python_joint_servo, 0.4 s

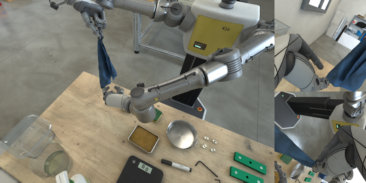R joints 60 89 -18 86 149 -115 -138, 512 -430 393, 44 63 -64, -90 33 -29, 0, tips 17 43 135, 18 54 135, 7 48 68, -11 47 60. L joints 104 -2 -108 32 -156 -51 -25, 597 -352 181, -68 -57 -47, -60 79 -9, 10, tips 15 -32 134, 17 -69 135, 7 -47 80, -11 -43 71. Torso joints 737. Camera 948 -49 759, -54 -26 -80, -44 90 1
right.servo_j([1.049, 1.548, -0.320, 1.497, 2.593, -2.000, -2.401])
right.gripper.move(0.000)
right.move_thumb(0.017, 0.043, 0.135)
right.move_index(0.018, 0.054, 0.135)
right.move_middle(0.007, 0.048, 0.068)
right.move_ring(-0.011, 0.047, 0.060)
left.servo_j([1.813, -0.039, -1.888, 0.562, -2.714, -0.888, -0.429])
left.gripper.move(0.010)
left.move_thumb(0.015, -0.032, 0.134)
left.move_index(0.017, -0.069, 0.135)
left.move_middle(0.007, -0.047, 0.080)
left.move_ring(-0.011, -0.043, 0.071)
torso.move(0.737)

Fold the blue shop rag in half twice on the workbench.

right.move_thumb(0.022, 0.081, 0.117)
right.move_index(0.025, 0.020, 0.116)
right.move_ring(-0.011, 0.046, 0.061)
left.gripper.move(0.011)
left.move_index(0.016, -0.070, 0.135)
left.move_middle(0.006, -0.047, 0.080)
